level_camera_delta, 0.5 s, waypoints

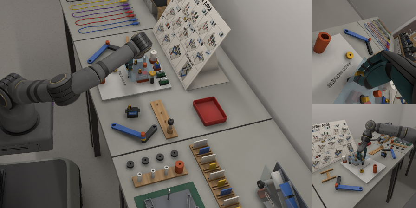R -65 1072 1276, 1 100 0, -34 0 94, 9, tips 16 27 104, 18 50 105, 3 48 105. Camera 1134, 3 71 71, 100 -4 0

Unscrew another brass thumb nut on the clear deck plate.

R500500500500500500504t500498500i500503500m500503500
